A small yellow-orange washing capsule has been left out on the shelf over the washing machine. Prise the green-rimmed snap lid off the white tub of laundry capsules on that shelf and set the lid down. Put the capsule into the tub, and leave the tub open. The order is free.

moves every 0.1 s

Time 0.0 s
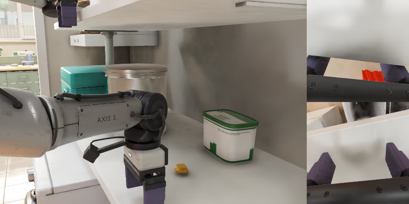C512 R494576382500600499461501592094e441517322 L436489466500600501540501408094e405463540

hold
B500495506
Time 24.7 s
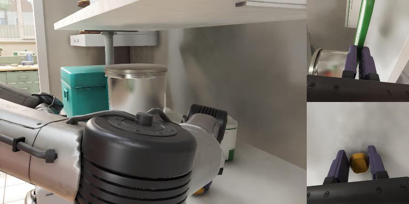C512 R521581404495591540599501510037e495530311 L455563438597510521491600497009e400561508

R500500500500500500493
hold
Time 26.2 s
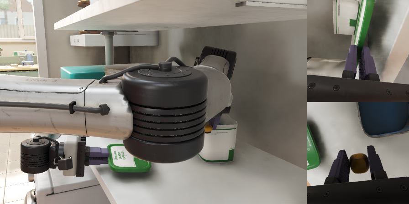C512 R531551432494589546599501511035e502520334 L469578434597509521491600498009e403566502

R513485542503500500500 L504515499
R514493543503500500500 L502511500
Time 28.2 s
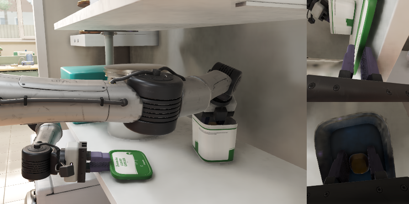C512 R542563465493585553599501511035e498526376 L468581434597509521491600497015e402568501

L481496496
L479491495e499500501
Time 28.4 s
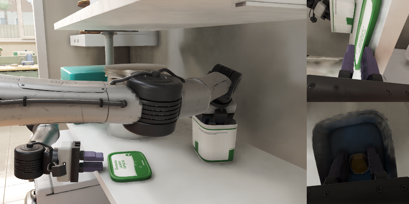C512 R542564465493585553599501511035e498527376 L463580433597510521491600497016e401569501

L482489496
L487489497
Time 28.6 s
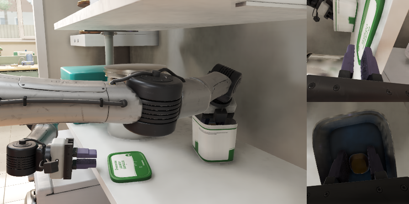C512 R542563465493585553599501511035e498527376 L460577432597510521491600497016e401568501

L492494498
hold
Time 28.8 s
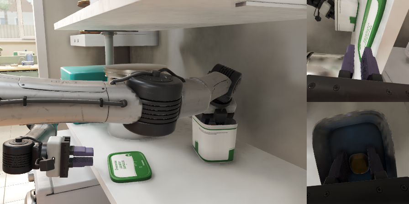C512 R542564465493585553599501511035e498527376 L458576432597510521491600497016e401569501

hold
hold
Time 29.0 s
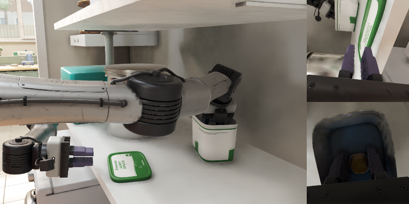C512 R542563465493585553599501511035e498527376 L459576432597509521491600497016e401569501

R500500500500500500515
R500500500500500500512
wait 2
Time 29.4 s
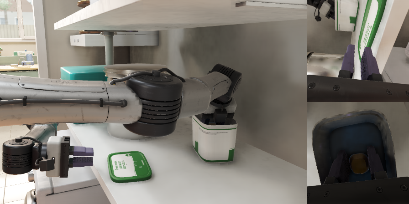C512 R542564465493585553599501511035e498527376 L459576432597509521491600497016e401569501

hold
hold
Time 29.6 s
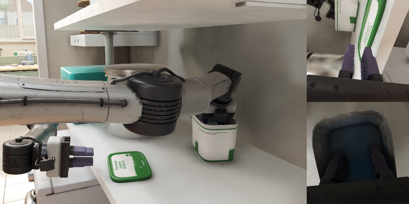C512 R542563465493585553599501511047e498526376 L459576432597509521491600497016e401569501

hold
hold
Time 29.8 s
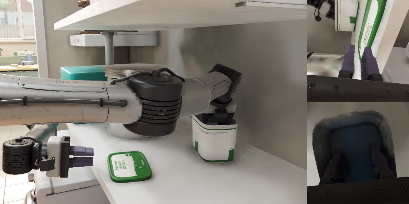C512 R542563465493585553599501511047e498526376 L459576432597509521491600497016e401569501

hold
R500498500
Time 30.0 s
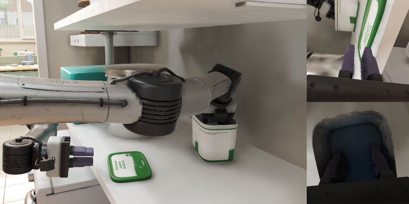C512 R542563465493585553599501511047e498526376 L459576432597509521491600497016e401569501

R500490501
R500478501
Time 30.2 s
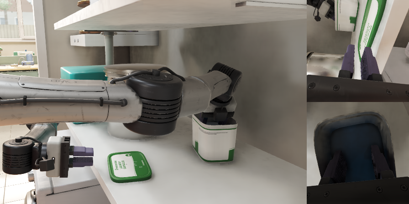C512 R542562465493585553599501511047e498526376 L459576432597509521491600497016e401569501

R500472498
R500471492
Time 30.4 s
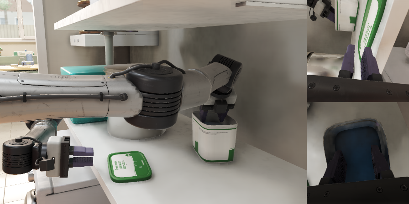C512 R542556465493585553599501511047e499523375 L459576432597509521491600497016e401569501

R502477481
R504485468
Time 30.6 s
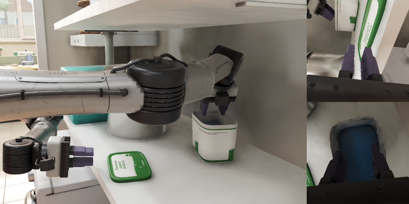C512 R542550462493585553599501511047e500520371 L459576432597509521491600497016e401569501

R505493458
R504497454
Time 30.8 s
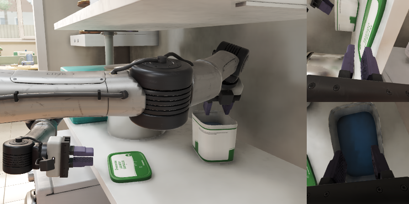C512 R544548453494585553599501511047e502520362 L459576432597509521491600497016e401569501

R504499453
R505498454
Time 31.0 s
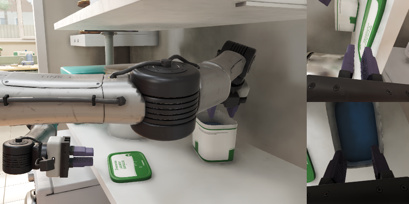C512 R544548442494585553599501511047e503521352 L459576432597509521491600497016e401569501

R506498460
R505499469
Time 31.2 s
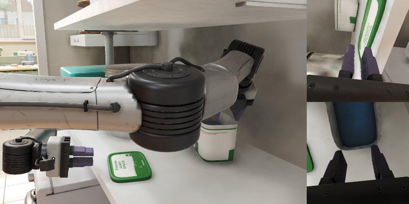C512 R545548433493585553599501511047e503521343 L459576431597509521491600497016e401569501

R502500480
R500500491
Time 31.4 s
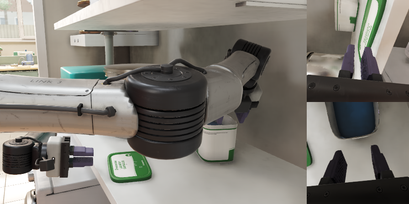C512 R546548428493585553599501511047e503521339 L459576432597509521491600497016e401569501

hold
hold
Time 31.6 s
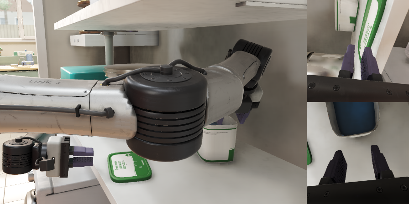C512 R546548428493585553599501511047e503521339 L459576432597509521491600497016e401569501

hold
hold
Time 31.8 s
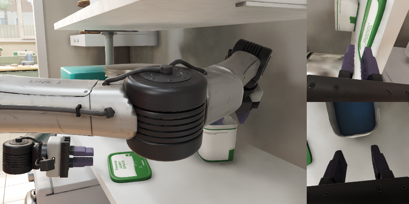C512 R546548428493585553599501511047e503521339 L459576432597509521491600497016e401569501

hold
hold
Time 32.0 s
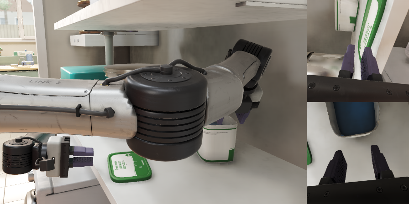C512 R546548428493585553599501511047e503521339 L459576432597509521491600497016e401569501

hold
hold
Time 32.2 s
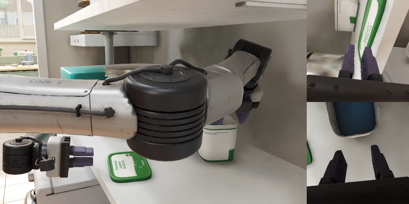C512 R546548428493585553599501511047e503521339 L459576432597509521491600497016e401569501

done
